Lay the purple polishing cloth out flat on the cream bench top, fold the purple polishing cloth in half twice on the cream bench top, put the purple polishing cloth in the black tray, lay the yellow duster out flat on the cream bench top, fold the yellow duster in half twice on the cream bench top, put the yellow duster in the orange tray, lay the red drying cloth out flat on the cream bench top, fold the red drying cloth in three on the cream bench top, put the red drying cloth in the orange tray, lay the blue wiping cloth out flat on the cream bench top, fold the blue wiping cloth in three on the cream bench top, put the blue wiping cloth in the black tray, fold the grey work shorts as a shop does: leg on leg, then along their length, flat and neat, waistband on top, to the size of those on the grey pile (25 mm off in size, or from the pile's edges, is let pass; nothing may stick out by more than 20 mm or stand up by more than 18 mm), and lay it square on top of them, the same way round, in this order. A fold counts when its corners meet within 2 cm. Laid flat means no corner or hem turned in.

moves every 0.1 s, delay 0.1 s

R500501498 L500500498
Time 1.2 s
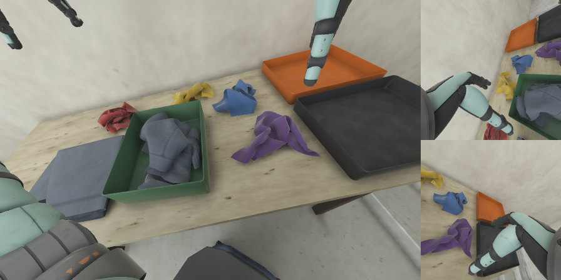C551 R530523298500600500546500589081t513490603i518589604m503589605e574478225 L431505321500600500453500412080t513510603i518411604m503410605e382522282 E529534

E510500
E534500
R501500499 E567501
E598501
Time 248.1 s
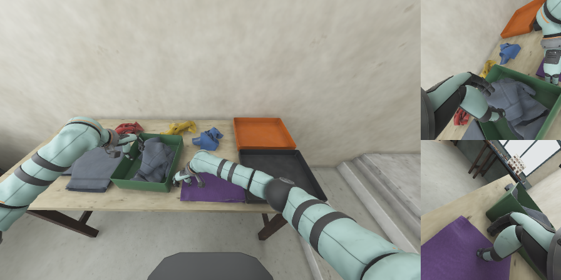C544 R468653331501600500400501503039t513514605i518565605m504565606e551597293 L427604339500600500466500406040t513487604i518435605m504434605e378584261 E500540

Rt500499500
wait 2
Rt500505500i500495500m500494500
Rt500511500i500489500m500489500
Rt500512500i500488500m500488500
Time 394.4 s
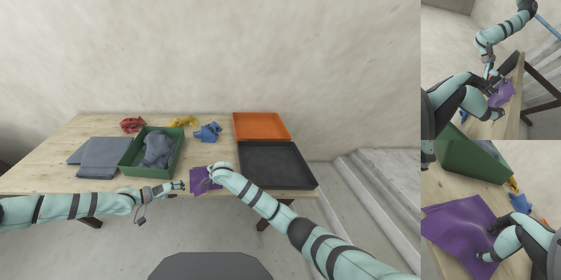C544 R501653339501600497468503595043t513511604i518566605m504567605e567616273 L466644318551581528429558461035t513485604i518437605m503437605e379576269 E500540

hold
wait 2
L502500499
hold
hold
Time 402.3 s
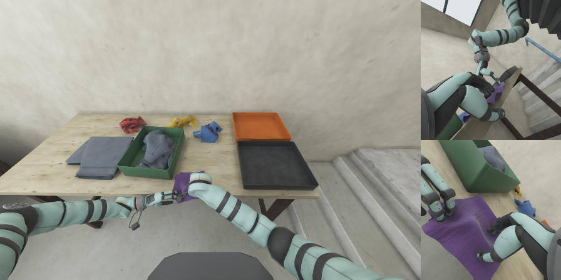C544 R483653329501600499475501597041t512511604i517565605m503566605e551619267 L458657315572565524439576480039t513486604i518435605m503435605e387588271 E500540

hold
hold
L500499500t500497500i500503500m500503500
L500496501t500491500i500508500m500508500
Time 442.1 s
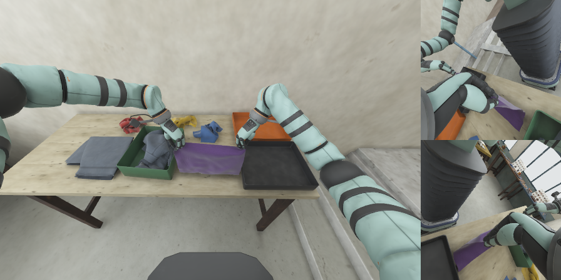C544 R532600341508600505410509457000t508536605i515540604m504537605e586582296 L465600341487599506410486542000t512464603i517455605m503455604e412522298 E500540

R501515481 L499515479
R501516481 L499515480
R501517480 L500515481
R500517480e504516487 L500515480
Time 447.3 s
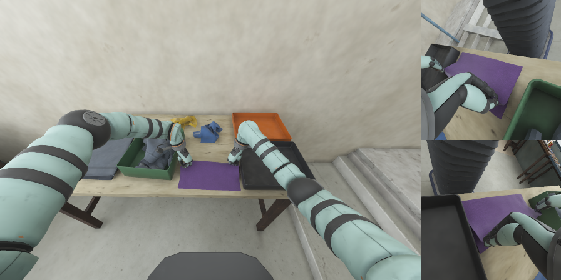C544 R532643354532594515416535459000t508536605i515540605m504537605e567596293 L466643352468594514415465539000t512464603i517455605m503455604e430550308 E500540

R500508506 L499508506
R500508506 L499508504
R500508506501500499500 L500508505501500501500
R500509506 L500508506
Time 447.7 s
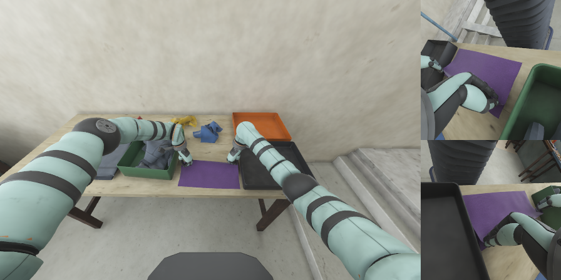C544 R532647358533593516416537459000t508536605i515540605m504537605e563594295 L465647355467593515415464539000t512464603i517455605m503455604e434555308 E500540

R500509505 L500508506
R500507504 L500506504
R500505502 L500504502
R500502500501500499500 L500502501
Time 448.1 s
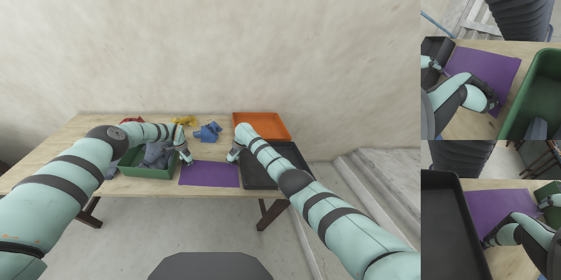C544 R533650360533593516417537459000t508536605i515540604m504537605e560591297 L465650358467593515415463539000t512464603i517455605m503455604e437561308 E500540

hold
L500501499
hold
hold
R501501500500500501500 L499501501
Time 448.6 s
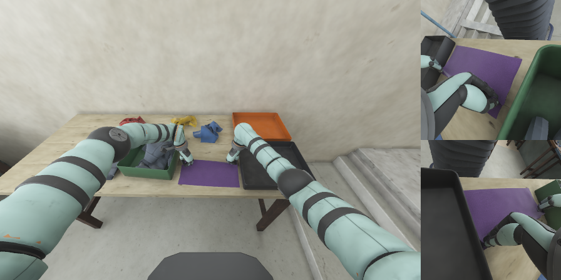C544 R532650360534592517417538460000t508536605i515540604m504537605e559591297 L465650358467593516415463539000t512464603i517455605m503455604e438562308 E500540

R501501501 L499502503
R500501502 L499502505500500499500
R500502502499500500500 L499502506499500499500
R501502502499501501500 L499502506499500499500
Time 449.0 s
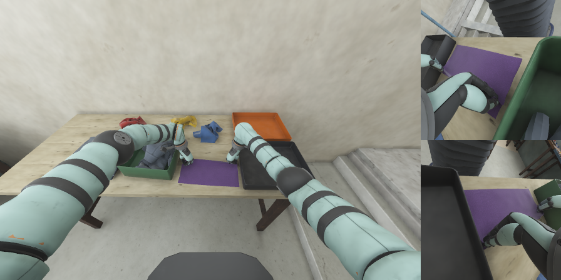C544 R533651361533593517416537459000t508536605i515540604m504537605e559590298 L465650361468593515415464539000t512464603i517455605m503455604e439564307 E500540

R501501502 L499502504
L499501502
R500501499
hold
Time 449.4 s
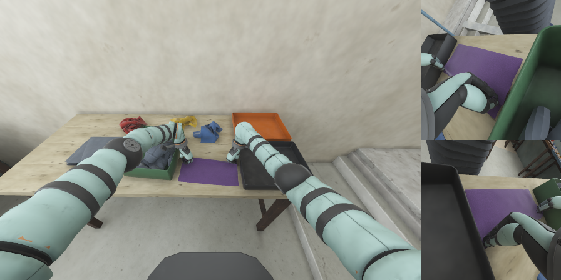C544 R533651362532593516416536460000t508536605i515540604m504537605e557587299 L465651362468594514415465539000t512464603i517455605m503454605e443569306 E500540

hold
R500500499t505514495 L500500499500500499500
R500499499t505508497i502495498m500502499 L500499499t501497499i500502498m500500499
Rt504496500i503506501m500511502 L500498499t501506501i501495500m500495500
R501499498t504488500i501511501m500514501 L500498499t500512502i501491501m500491501
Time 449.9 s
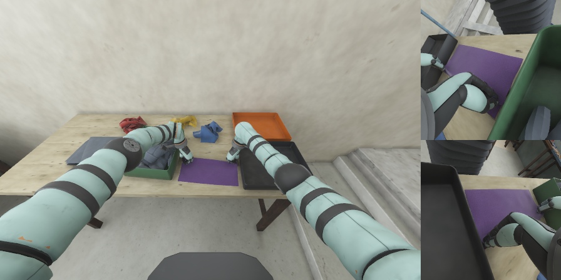C544 R533651362532593516416536460000t509536605i516539604m504538605e557587299 L465651362469594514415466539000t512464603i517454605m503454605e443569306 E500540

Rt505488499i501519502m500514500 Lt500512502i500491501m500492501
R500500499500499500500t505489499i501520500m500511499 Lt500508501
R500500499t501495499i501508499m500506499 Li500498500
Rt500499500i500500499m500502500
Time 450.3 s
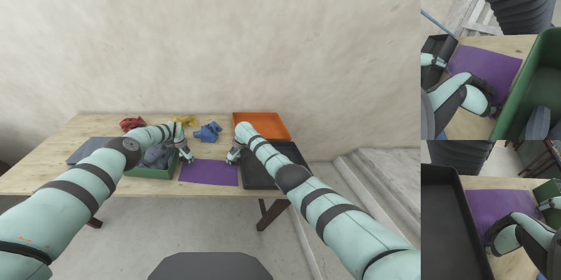C544 R533650362532593516416536459018t513524604i517555606m504554605e557587299 L465650363469594514415466539018t513476605i517445605m503445605e443569306 E500540

Ri500497500
hold
hold
hold
R500500498t500499500 L500500498
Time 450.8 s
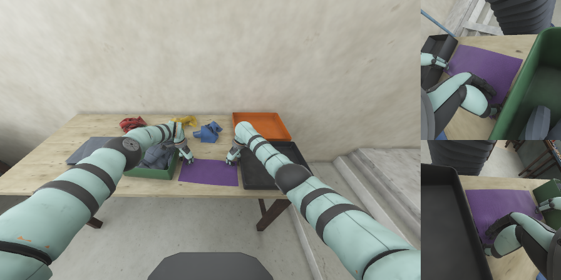C544 R533650362532593516416536459019t513524604i518556605m504556605e557587299 L465650363469594514415466539020t513477605i518445605m503444605e443569306 E500540

hold
hold
hold
R500499501500503500500 L501498501500497500500
R500497503500506500500 L502495503500494500500
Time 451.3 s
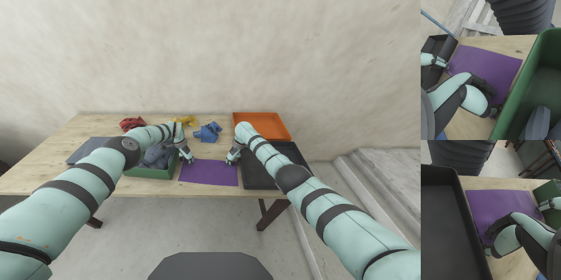C544 R533650362532593516416536459020t513523604i518556605m504556605e557588299 L465650362469594514415466539020t513477605i518445605m503444605e443568306 E500540

R500495504500509500500 L502494504501491501500
R500493505500512500500t500500501 L502493504501489501500
R500488504500513504500 L503487502500488498500
R499483501499512507500 L504482499499489496500
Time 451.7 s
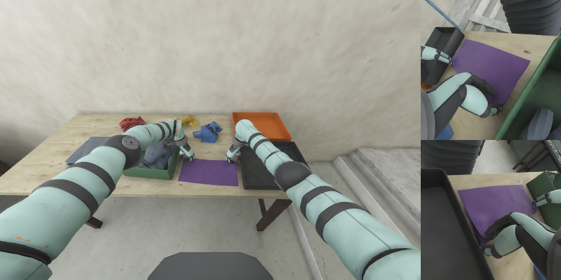C544 R533648364534593511411536471020t513523604i518555605m504556605e557586300 L466647364467594511411465528020t513477605i518445605m503444605e443567307 E500540

R499480499498511509500 L505480497499489494500
R500480498498510509500t500500499 L504480496499489493500
R500484496499512508500 L502482494500489492500
R500487493500514507500 L500485492500488491500
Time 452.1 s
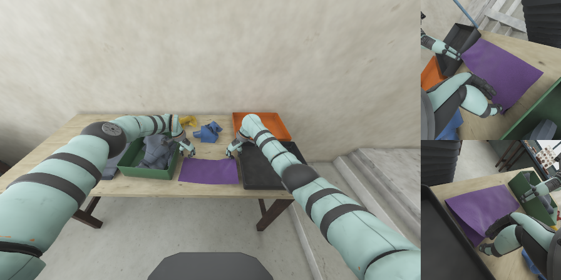C544 R532640364524597504404524486020t513523605i518555605m504556605e563588299 L468639364473596504405473512020t513477605i518445605m503444605e435557308 E500540

R501489491501515506500 L498487491501487490500
R500490490501515505500 L498487490501487490500e472482494
R500490490501515505500 L498487489501487490500
R501491490501515506500 L499488490502487490500
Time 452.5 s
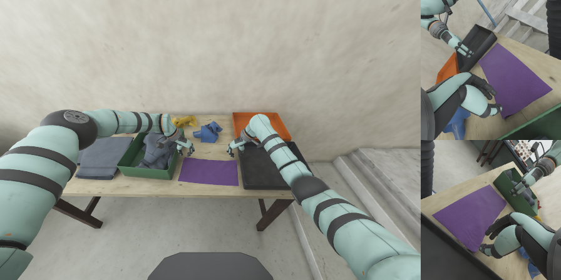C544 R532634361516599500402515509020t513523604i518555605m504556605e571595293 L468632361486599502401486493020t513477605i518445605m503444605e422548306 E500540

R502491491501515506500 L500488490502488490500
R501491491501515505500e508514486 L499488489501488489500
R501491490501515505500 L498488489501487489500
R500491490501514505500 L499489490501488490500
